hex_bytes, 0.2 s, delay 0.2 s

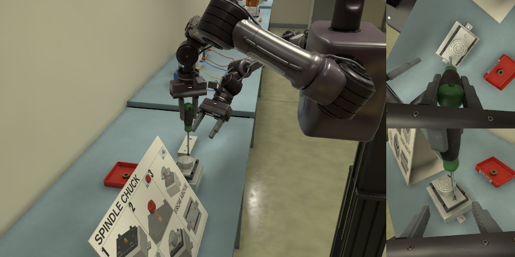R 34 579 1121, -51 62 -60, -77 0 64, 70. L -16 493 1071, 0 100 0, -95 0 -30, 31. Base. Camera 741, 0 45 89, 100 0 0

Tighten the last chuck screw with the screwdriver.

8008008008008008005CD8038008697F680978EFFF800800800
